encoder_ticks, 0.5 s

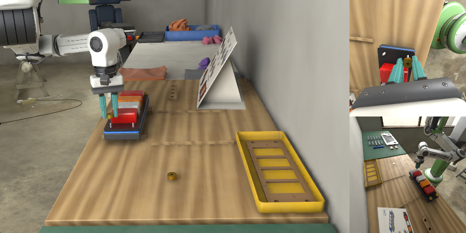R joints -123 71 98 138 -72 -98 -133, 482 204 103, 1 0 -100, -88 -48 0, 25. Torso joints 473. Base. Camera 937 -939 533, -20 92 -35, 98 20 -3
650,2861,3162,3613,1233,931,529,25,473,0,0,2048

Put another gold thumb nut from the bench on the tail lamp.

642,2840,3166,3610,1251,920,452,0,473,0,0,2048
